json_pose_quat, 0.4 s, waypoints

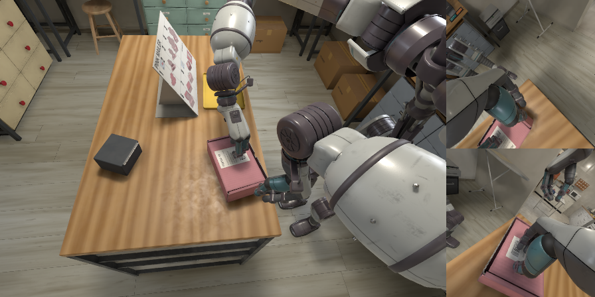R 555 -123 916, 0 2 -100, -4 100 2, 32, tips 21 32 153, 30 84 155, 6 84 154. L 567 122 1033, 49 -20 -85, 78 -32 53, 7, tips 20 -38 153, 30 -66 155, 6 -65 154. Base. Camera 774 295 1574, -21 -52 -83, -96 29 6
{"right": {"position": [0.555, -0.123, 0.916], "rotation": [0.000, 0.022, -1.000, -0.011], "gripper": 0.032, "thumb": [0.021, 0.032, 0.153], "index": [0.030, 0.084, 0.155], "middle": [0.006, 0.084, 0.154]}, "left": {"position": [0.567, 0.122, 1.033], "rotation": [0.229, 0.799, 0.535, 0.153], "gripper": 0.007, "thumb": [0.020, -0.038, 0.153], "index": [0.030, -0.066, 0.155], "middle": [0.006, -0.065, 0.154]}, "base": [0.000, 0.000, 0.000]}

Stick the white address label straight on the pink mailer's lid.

{"right": {"position": [0.595, -0.122, 0.924], "rotation": [0.000, 0.022, -1.000, -0.013], "gripper": 0.033, "thumb": [0.022, 0.032, 0.154]}, "left": {"index": [0.029, -0.066, 0.154], "middle": [0.006, -0.064, 0.154]}}
